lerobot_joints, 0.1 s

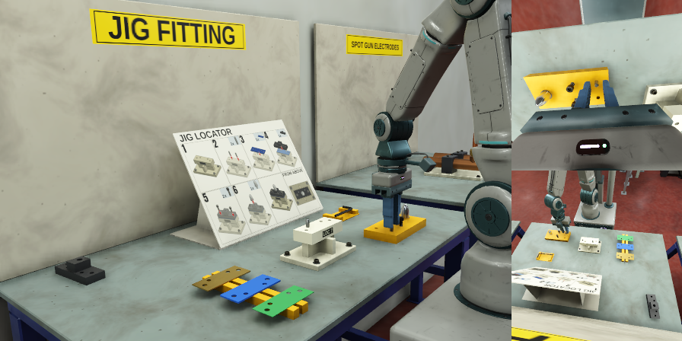R joints 15 4 -10 138 1 38 -26, 343 -126 45, 0 0 -100, -2 100 0, 22. Torso joints 395. Camera -159 858 376, 68 -71 -18, -73 -69 -4
{"j1.pos": 14.6, "j2.pos": 4.2, "j3.pos": -9.8, "j4.pos": 137.9, "j5.pos": 1.3, "j6.pos": 38.1, "j7.pos": -26.3, "grip.pos": 20, "t1.pos": 394.9}

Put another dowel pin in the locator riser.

{"j1.pos": 14.7, "j2.pos": 5.4, "j3.pos": -9.8, "j4.pos": 138.7, "j5.pos": 1.7, "j6.pos": 36.1, "j7.pos": -26.8, "grip.pos": 20, "t1.pos": 395.0}
